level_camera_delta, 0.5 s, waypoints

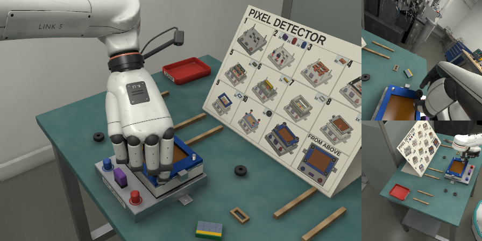R -55 511 550, 2 100 1, 31 0 -95, 22, tips 21 36 177, 22 97 178, 9 62 105, -14 57 94, -30 56 84. Base. Camera 611, -1 59 81, 100 2 0

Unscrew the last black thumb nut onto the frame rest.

R500503500499526502490t500508500i500495500m500500500r500500500l501500500 B500500500
